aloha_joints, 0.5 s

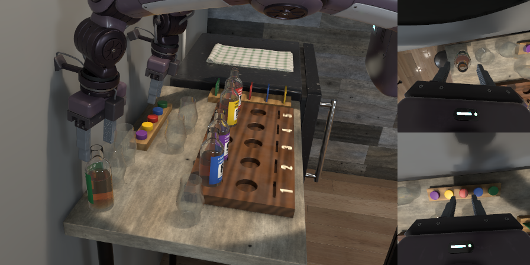R joints 101 8 -122 61 -61 13 148, 647 -77 958, 20 -1 -98, 0 -100 1, 38. L joints 106 28 -125 60 -65 23 111, 656 270 1003, 13 -4 -99, -24 -97 0, 64. Torso joints 781. Base. Camera 351 894 1414, 15 -86 -49, -98 -19 4
[1.851, 0.489, -2.177, 1.045, -1.134, 0.403, 1.938, 0.59, 1.756, 0.133, -2.130, 1.066, -1.060, 0.235, 2.577, 0.34, 0.781, 0.000, 0.000, 0.000]

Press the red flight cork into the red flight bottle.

[1.732, 0.486, -2.151, 1.002, -1.062, 0.338, 1.931, 0.59, 1.673, 0.114, -2.148, 1.006, -0.999, 0.195, 2.559, 0.34, 0.779, 0.000, 0.000, 0.000]
